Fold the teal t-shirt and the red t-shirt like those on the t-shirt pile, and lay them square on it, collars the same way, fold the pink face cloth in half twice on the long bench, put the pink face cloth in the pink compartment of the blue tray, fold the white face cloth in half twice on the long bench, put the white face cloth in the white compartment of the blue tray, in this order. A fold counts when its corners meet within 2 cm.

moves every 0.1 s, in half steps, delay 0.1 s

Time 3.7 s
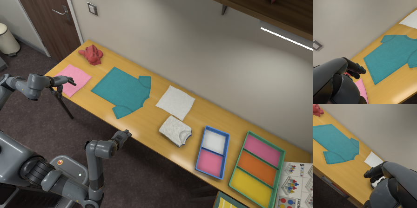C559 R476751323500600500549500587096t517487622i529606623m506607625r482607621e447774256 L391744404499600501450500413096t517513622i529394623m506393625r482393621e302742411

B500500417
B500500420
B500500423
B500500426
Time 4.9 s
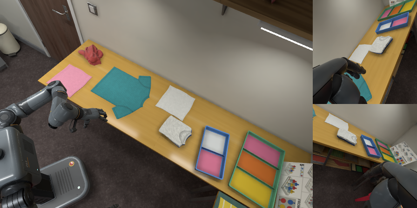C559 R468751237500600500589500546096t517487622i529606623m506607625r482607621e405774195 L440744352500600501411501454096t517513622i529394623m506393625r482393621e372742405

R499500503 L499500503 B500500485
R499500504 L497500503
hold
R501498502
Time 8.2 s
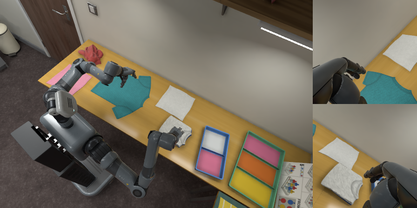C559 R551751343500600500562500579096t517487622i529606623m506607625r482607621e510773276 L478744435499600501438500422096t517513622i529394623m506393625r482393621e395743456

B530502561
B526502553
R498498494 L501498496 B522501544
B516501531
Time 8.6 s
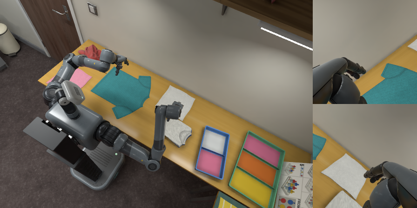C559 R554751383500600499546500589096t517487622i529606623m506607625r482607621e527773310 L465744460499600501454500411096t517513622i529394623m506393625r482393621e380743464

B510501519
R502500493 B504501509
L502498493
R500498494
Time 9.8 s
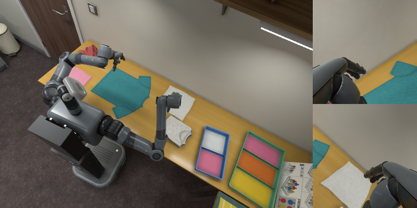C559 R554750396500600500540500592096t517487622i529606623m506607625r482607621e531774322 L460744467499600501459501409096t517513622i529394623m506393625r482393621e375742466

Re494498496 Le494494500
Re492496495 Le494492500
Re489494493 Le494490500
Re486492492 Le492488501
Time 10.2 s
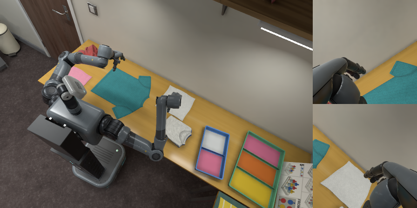C559 R554751396500600500540500592096t517487622i529606623m506607625r482607621e530773321 L460744467499600501459500409096t517513622i529394623m506393625r482393621e374741466

Re484490491 Le490486502
Re483488489 Le489484500
Re481486488 Le489482500
Re481484488 L498502501e487482500
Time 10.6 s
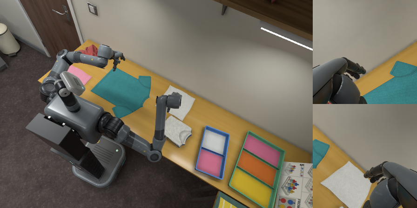C559 R554751396500600500540500592096t517487622i529606623m506607625r482607621e527771319 L460744467500600501459501409096t517513622i529394623m506393625r482393621e372738466

Re480484486 Le487480498
Re481484488 Le489482498
Re479482489 L500500500e491482499
Re478480487 Le490480497
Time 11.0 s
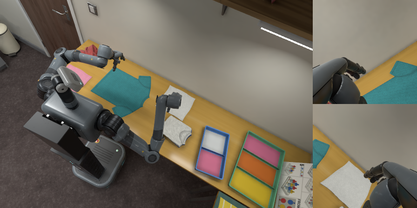C559 R554751396500600500540500592096t517487622i529606623m506607625r482607621e523767317 L460744467499600501459500409096t517513622i529394623m506393625r482393621e370734466

Re478478487 Le489478498
Re478478487 Le489478498
Re479478489 Le490478497
Re479478489 Le490478497
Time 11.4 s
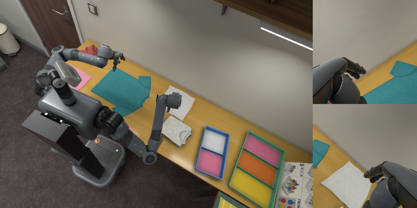C559 R554751396500600500540500592096t517487622i529606623m506607625r482607621e518763314 L460744467499600501459500409096t517513622i529394623m506393625r482393621e367729466

Re479478489 L500498500e490478497
R500498500e482480492 Le492482496
Re487484494 Le495488498
hold
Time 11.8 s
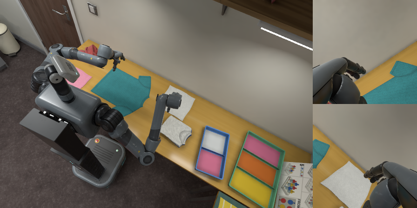C559 R554750396500600500540500592096t517487622i529606623m506607625r482607621e514758312 L460744467499600501459500409096t517513622i529394623m506393625r482393621e365725465

Re495492498 Le497494499
hold
hold
hold
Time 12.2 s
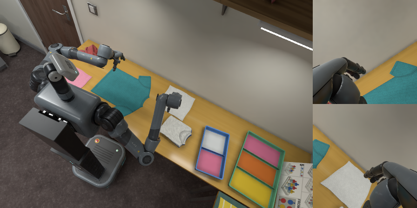C559 R554751396500600500540500592096t517487622i529606623m506607625r482607621e512757311 L460744467499600501459500409096t517513622i529394623m506393625r482393621e365724465

hold
L500498500
hold
R498500505 L498500501
R495504510 L497502503m500501500r500501500
R489508523500502500500t500503501i500498501m500499500r500498500 L496510508t500497501i500501501r500502500
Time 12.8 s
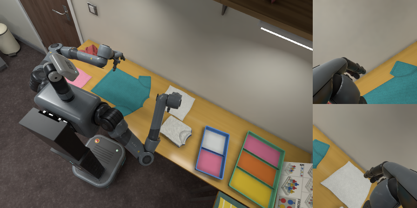C559 R554751396500600500540500592096t517487622i529606623m506607625r482607621e512757311 L460744467499600501459500409096t517513622i529394623m506393625r482393621e365724465

R485512540t500511503i500494502m500497501r500495500 L495520515t500492502i500505501m500503500r500503500
R481518554500502500500t500504501i500496501m500495500 L495528521500502500500t500497501i500502501m500502500
R478524561500504500500t500513503i499492502m500494500r500495500 L493532528t500488502i499507502m500507500r500504500
R474526569500504500500t500500499i500498500m500499500r500498500 L491536533t499500500i500502500m500504500
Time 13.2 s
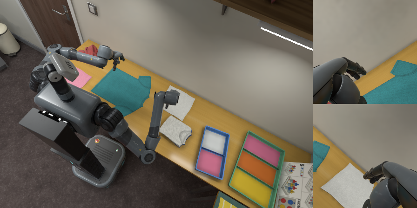C559 R551753404500600500541500591092t517494624i529601625m506604625r482602621e515756314 L459748470499600501459500409094t517507624i529397624m506395625r482396621e362725464

R471528577502504499500t500499500m500501500r500497500 L486542537t500501500i500501500m500501500r500501500
R471530583502504499500t500507501i500497501m500497500r500496500 L482548538500502500500t500502499i500500499m500501500r500504500
R472534591502504499500t500500499i500500499m500498499r500498500 L480552539t500493501i500503501m500503500r501506500
R471534596502504499500t500501499i500498499m500493500r500495500 L480554544500502500500t500499500i500502500m500503500r500502500
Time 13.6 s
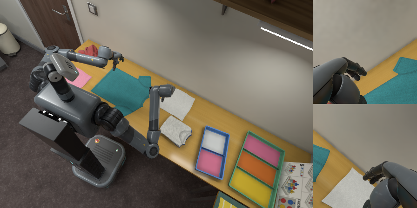C559 R545760420500600499544500590087t517497625i528598626m506602625r483598621e519755321 L456757477499600501458500409090t517506624i528400625m506399625r483399621e357728463

R468534599502504499500t500499499i500499499r500495500 L479554548500502500500t500498500i500503500m500501500r500504500
R465538596500504500500t500502499i500496499m500495500 L478556551t500492501i500505500m500503500r500504500e467508491
R465542592502504499500t500504500i499495500m500495500r500495500 L477558553499502498500t500500499i500501499r500502500
R467542585t500504500i500495500m500495500r500495500 L478558555501504497500t500497499i500503500m500505500r500505500
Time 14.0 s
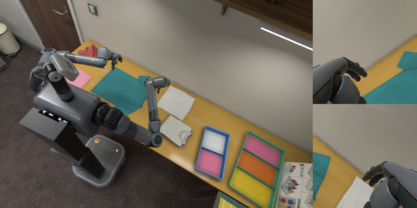C559 R538768440500600499547501588079t517500624i528595625m506595625r483593621e524756337 L452768487499600500457500410081t517501624i528405625m506402625r483405621e350731461

R471542577t500505500i499494500m500495500r500495500 L481560554t500500499i500504500m500506500r500505500
R475542571m500495500r500495500 L483562551500502500500t500493500i499505500m500510500
R476546568t500504500i499495500m500495500r500495500 L481562547500502500500t500495500i500505500m500505500r500505500
R472550570t500504500i499494500m500495500r500495500 L479560546t500491500i499508500m500505500r500505500
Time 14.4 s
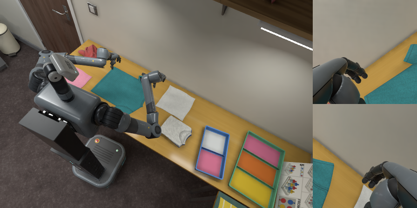C559 R532777457501600499548500588066t517505624i527588625m506589625r484587621e522758351 L448781499499600500455500411071t517497624i528409625m506410625r484410621e346735459

R467554574t500505500m500495500r500495500 L478558544500502500500t500496500i500505500m500505500r500505500
R465556579i500495500m500495500r500495500 L480556544t500497500i500504500r500505500e498508494
R467558578t500504500i500495500m500495500r500496500 L482554543502502499500t500496500i500505500m500505500r500505500e501508496
R471558577t500504500i500495500m500495500r500495500 L485550542502502499500t500497500m500505500r500505500
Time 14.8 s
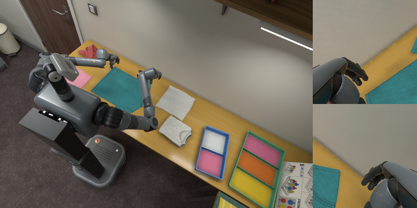C559 R526788473501600499548500588055t517510624i527581625m506582625r484581621e518761364 L443794509499600500453499412058t517490624i527416625m506417625r484416621e346737457

R473558576t500504500i500495500m500495500 L488544536500502500500t500496500i500505500m500505500r500505500
R474552574t500504500i500496500m500495500r500496500 L488536532t500496500i500505500m500505500r500505500
R478548568t500504500i500497500m500496500r500497500 L485534529502502499500i500505500m500505500r500505500
R481542558t500504500i500497500m500496500r500497500 L486532524t500496500i500505500m500505500r500505500
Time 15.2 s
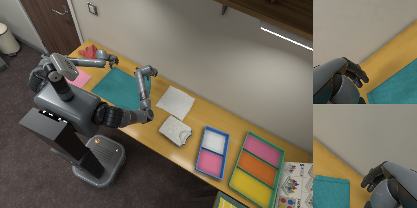C559 R520800489501600499548500588045t517514624i526575625m506576625r485576621e510761378 L440804517499600500452500412047t517486624i526422625m506422625r485423621e347740457

R483538547t500504500 L489526521t500496500i500504500m500504500
R486530533t500505500i500498500 L493518515t500496500
R492520520t500508498i500495499m500497499r500499500 L495512508i500502500
R495512510t499502500i500499500m500499500 L497506503t500491498i500506499m500503499
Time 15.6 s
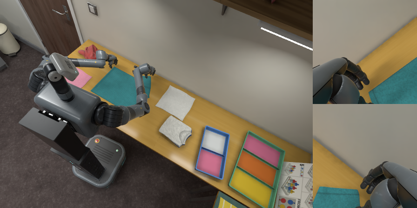C559 R517808500501600500548500588037t517519624i526572625m506572625r485573621e504759388 L438810522499600501451500413037t517481624i526427625m506428625r485427621e349741456

R498504505i500501500 Lt500498500i500500499m500500501
Li500499500m500499500
Rm500501500
hold
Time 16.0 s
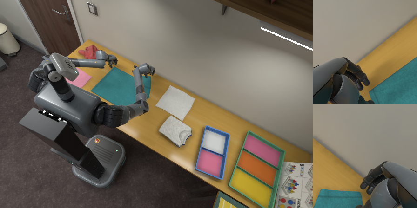C559 R516810501501600500548500588034t517521624i526572624m506571625r485572621e503759390 L437811522499600501451501413032t517478623i526429624m506428625r485427621e349742456

R502504499 L502504499
R503512501 L501512497
R503524501 L500524500
R503534501 L501532504
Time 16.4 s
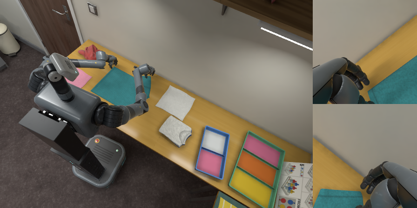C559 R516811502501600500548500588034t516521624i526572624m506572625r485572621e502759390 L438812522499600501451500413034t517479624i526428625m506428624r485427621e349742456

R503536501 L501532504
R501532502 L503528501
R500524500 L502522499
R500516500 L499516498
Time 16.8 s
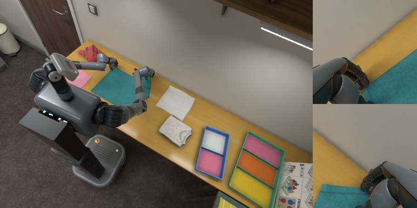C559 R517819502501600500548500588034t516521624i526572624m506572625r485572621e500759391 L438819523499600501451500413034t517479624i526428625m506428624r485427621e352745455

R500510500 L499510498
R500508500 L499508498
R500506500 L500508500
R500506500
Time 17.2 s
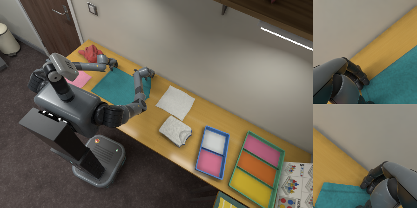C559 R517820502501600500548499588034t516521624i526572624m506572624r485572621e499759391 L438821523499600501451501413034t517478624i526428625m506428624r485427621e352747454

Rt501500500
Ri500500501 L498506501
Rt501501500
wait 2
R499508498i500501500 L500508500m500501501
Rt501502500i500499500r500499500 Lt500499500
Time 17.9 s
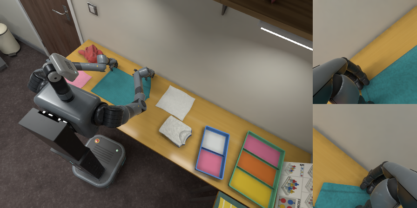C559 R517820502501600501548499588034t517521624i526571625m506572624r485572621e499759392 L438821523499600501451501413034t517478624i526428625m506428624r485427621e352747454

Rt501504499i500496499m500499500r500495500 L499508498t501495499i500502500m500501500r500505500
R499508498t501510498i499493498m500497499r501493500 L497508497t501487498i499507499m500503499r501506500
R499508496t502520495i499487497m500494499 L496506495t502476493i499513497m500506498
R500508494t503530489i499483495m500491497 L496506495498500501500t504467487i498519494m500510497r500504500
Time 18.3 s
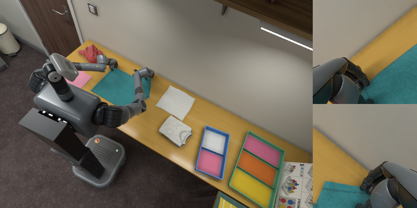C559 R517821502501600501548499588024t517527623i525567624m506570624r486567621e499760391 L438821522499600501451501413023t517471622i525433624m506430624r486432621e352747454

R500506494t503530487i499483494m500490497r500498500 L496504495t503472487i499517494m500510497r500504500e494494502
Rt502519491i499488496m500492498r500496500 L496504495t502485493i499511496r500504500
R501502496t502517492i499487495m500494499r500496500 L496504495t503485493i499514495m500506499r500504500
R498504494t503515494i499486496r500496500 Lt502487495i499514496r500504500
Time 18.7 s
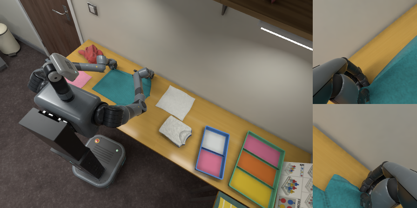C559 R516821501501600501548499588000t518546617i525559622m506560621r486563621e499760390 L437822521499600501451501413000t518453617i525439623m506438622r486437621e351746454

Rt503516493i499484495m500495499r500496500 L497504497t503483492i499516494m500507498
R499504496t503514494r500496500 L497504497t503484493i499516494m500507498r500503500
Rt503518491i499482493m500494498r500496500 L497504497t503481490i498518493m500508497r500503500
R500504494t503516493i499483494m500494499r500497500 L496506495
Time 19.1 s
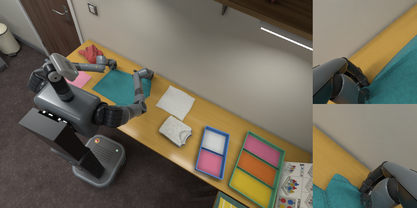C559 R516821500501600501548499588000t517546618i525558623m506559622r486558621e500761389 L437821520500600501451501413000t518453618i525439623m506439623r486441621e350746454

R498504494t504520490i498481492m500493498r500498500 L496506495t503480489i498520492m500509497r500502500
R498506494t504521489i498480492m500492498r500498500 L496506495
R496506495t504523488i498479491m500491497r500498500 L497506497m500509497r500501500
R498506494r500498500 L497506497t503479489i498521492r500501500
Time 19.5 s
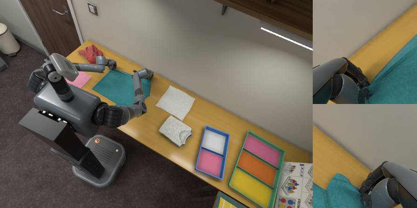C559 R515821500501600501548499588000t517546619i524558624m506558623r487555621e500761389 L436821520500600501451501413000t518453618i525439624m506440623r487443621e349747453

Rt505524487i498479490m500491496r500498500 L497506497
R501506497i498478490m500490496r500498500 Lm500509496r500501500
Lt504478488i498522491m500510496r500501500
L499506498r500501500
Rt505524486 Lr500501500
Ri498478490r500499500 Lt504477488m500510496r500501500
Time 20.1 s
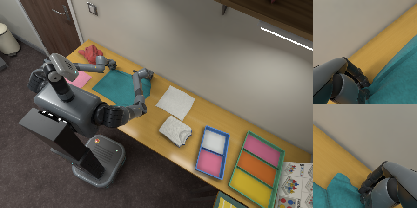C559 R515820499501600501548499588000t517546619i524557624m506557624r487552621e500762388 L436821519500600501451501413000t518453619i525440625m506441624r487445621e349747453

Lt504477487
Rt505525486 Li498523490r500501500
Lt504476487m500511495
hold
Rm500490495
Ri498477490
hold
R501500496 L497506499500500500500r500501500
R498494494t505526486m500489495r500499500 L497502499
R496482495502502499500 L497496499502500499500
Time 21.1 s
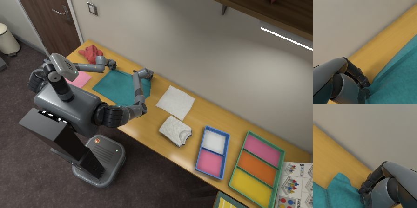C559 R515820499501600501548499588000t516546620i524556625m506557624r487552621e500762388 L436821519500600501451501413000t518453619i525439625m506441624r487446621e349747453

R496470495503502497500i498477489 L500490500504500499500
R495464491505500496500t505526485e517502481 L500486500505500496500i498524490
R493462488506500498500r500499500 L499484498505500496500
R492466484506500498500 L499486496506500498500
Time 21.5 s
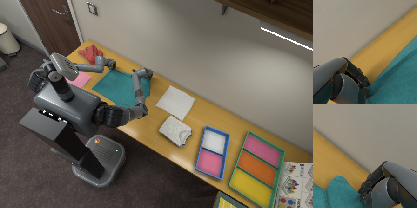C559 R514815498503600503548496587000t516547620i524557625m506557624r487551621e502763385 L436819519501600504451504413000t518453620i525439625m506441624r487447621e347747453

R489468483507500495500 L498486494508500497500t504476486m500511495
R485470478509500495500 L495490493509500495500
R485472469509500495500 L495490493509500495500
R483474466509500495500 L495490491511500494500
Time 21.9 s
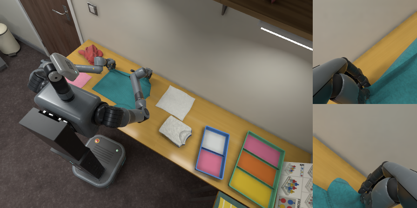C559 R512808494505599508548490587000t516547620i524557625m506557624r487550621e505765378 L436817518504600509451510413000t518453620i525439625m506441624r487447621e344747451

R481478465511500494500 L494490489512500493500
R479484461511500494500 L493494488512500493500
R479486459512500493500 L493494486512500493500
R476490458514500493500 L493496486514500491500
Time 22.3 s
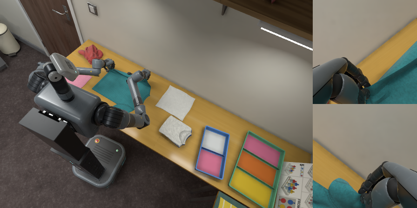C559 R508803486510598516548481586000t516547620i524557625m506557624r487550621e506769369 L435815517508598517452519414000t518453620i525439625m506441624r487447621e340750448

R475494454514500493500e499514445 L490498484514500491500
R475498454512500491500 L491498486512500493500i498524489m500511495
R474502458511500494500 L493500488512502493500e485512482
R477508460509500495500 L496502489511500494500
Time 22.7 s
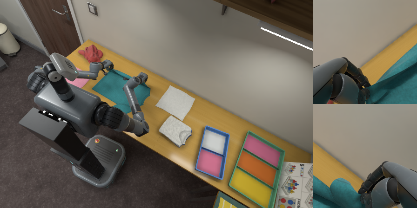C559 R503801477516595526546470583000t516547620i524557625m506557624r487550621e505772357 L433813514514595527453530417000t518453620i525439625m506441624r487447621e335753442

R479514459509500495500 L494504489509500495500
R477516460509500495500 L494502489509500495500
R477518460509500495500 L493504488509500495500
R479522461509500495500 L494504489511500494500
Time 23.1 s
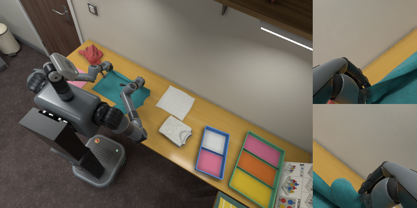C559 R498803469519593533545462581000t516547620i524556625m506557624r487550621e502775347 L432814512518593534455538419000t518453620i525439625m506442624r487447621e333756438

R480530463511500494500e487502454 L493506492511500494500
R480534463511500494500 L495506493509500495500
R479538465509500495500 L497506491509500495500
R483532472508500497500 L497504492509500495500
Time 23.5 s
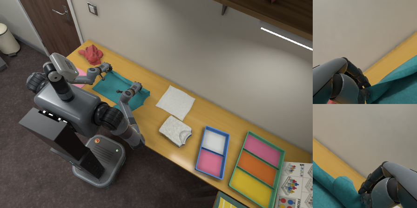C559 R494809461523589539543454578000t516547620i524556625m506557624r487550621e499776337 L431814510521589540456545422000t518453620i525439625m506442624r487447621e331760433

R488524479506500498500 L498504494
R494516489504500499500 L499502496504500499500
hold
R500500500 Lt504476486
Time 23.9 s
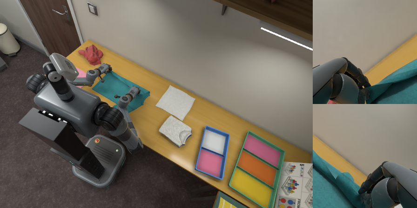C559 R491814456525587543542450576000t516547620i524556625m506557624r487550621e496776332 L431815509523587544458550425000t518453619i525439625m506442624r487447621e331762430

hold
hold
hold
R496502495
R495506491502500499500 L501502502502500499500
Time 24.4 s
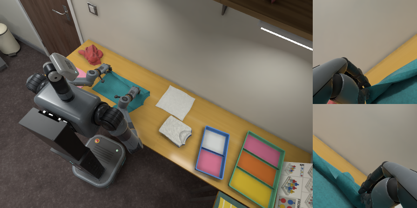C559 R491814456525587543542450576000t516547620i524556625m506557624r487550621e496776332 L431815509524586545458550425000t518453619i525439625m506442624r487447621e331762430

R491508486503500497500 L499504503503500497500
R490508484503500497500 L498504501503500497500
R492506484504500499500 L500504500
R493504486 L500502500502500499500
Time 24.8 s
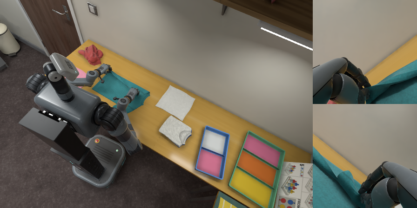C559 R489816453526585545541448575000t516547620i524556625m506557624r487550621e495776329 L430816509525585546458552426000t518453619i525439625m506442624r487447621e331763429

R494502489t504518491i499483492m500491496r500502500 L499500498502500499500t502484492i498519492m500508496r500499500
R497500491t502502500i500494497m500497499r499506500 L499498498t500501500i499508497m500502499r500495500
R497498491t501484503i501507499m500506500r499513501 L499496496t499518504i500496499m500493500r499489500
R497496492t501488503i500502499m500501500r499507500 L496496495t499515504i500500499m500498500r499494500
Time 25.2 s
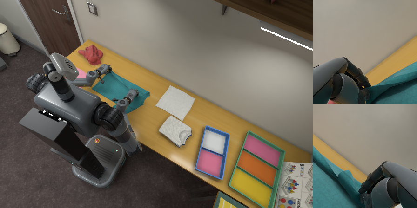C559 R488816451526585546541447574000t516546621i524557625m506558625r487554621e495776327 L431816509525585547458553426000t518454620i525440625m506441624r487444621e331764428

R496496495t501482503i501508500m500507500r499509500 L496496495t499519503i501493500m500493500r499492500
R496498495t500493501i500503500m500503500r500503499 L496496495t500507501i500497500m500498500r500497500
R497498497t500492500i501508500m500508500r499508500 L497498497t500507500i501493500m500493500r499492500
R499498498t499490500i501511500m500511500r499510500 L497500497t500509500i501489500m500489500r499489500
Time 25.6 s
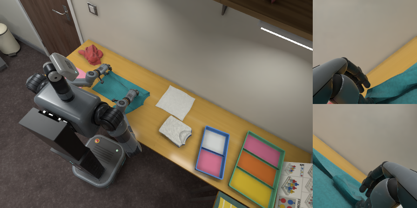C559 R487815450526585546541447574018t517529624i525563624m506564624r486563621e494776326 L430815508525585547458553426021t517473624i525435624m506435624r486436621e330764428

Rt500487500i501513500m500513500r499511500 Lt500511500i501488500m500488500r499489500
Rr499510500 Lr499492500
Rt500495500
Rr500503500
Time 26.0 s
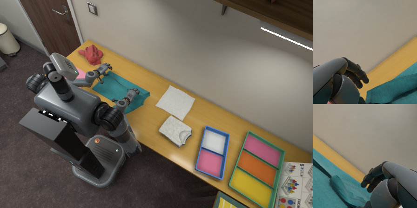C559 R487815450526585546541447574044t517517624i526577624m506577624r485576621e494776326 L429815508525585547458553426043t517483624i526423624m506423624r485423621e330763427

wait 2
Ri500500501
L500498500
R499496498 L503498503494500502500
R499494498498500501500 L507498506488500507500
R499490498494500502500 L512498509477500513500
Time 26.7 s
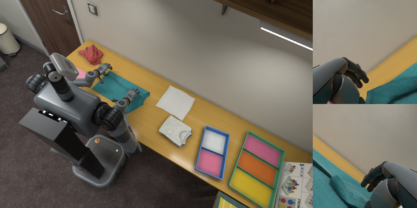C559 R487815449526585546541447574045t517516624i526577625m506578624r485578621e494776325 L430815508525586546458552425045t517484624i526423624m506423624r485423621e330763428

R497486497492500503500 L514498510470500517500
R496482495493500505500 L515496507466500519500
R497482492491500505500 L510498505466500519500e520450561
R497482491489500506500 L508500504470500517500e521454552
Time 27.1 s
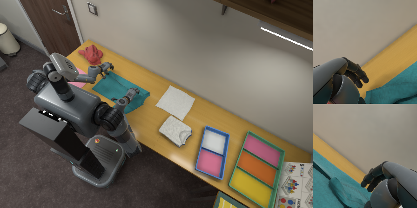C559 R487812449524587542542452577045t517516624i526577625m506578624r485578621e494776325 L432815509515595528454531417045t517484624i526423624m506423624r485422621e333756439

R494484489489500506500 L505502502472500517500
R494486489489500506500 L503506501474500516500
R494488489489500506500 L503508501475500513500
R496488489491500503500 L501508497481500511500
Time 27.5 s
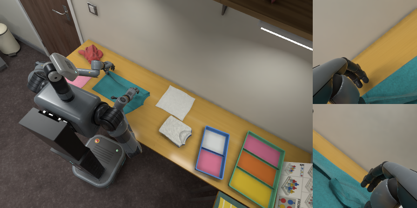C559 R485809446520591535544460580045t517516624i526577625m506578624r485578621e495775325 L433816509503600507451508413045t517484624i526423624m506423624r485422621e338747448

R495488487491500503500 L499506496488500507500
R491490482491500505500e508496497 L497504491493500505500
R488490479491500505500 L493502486
R487490477491500505500 L487502477
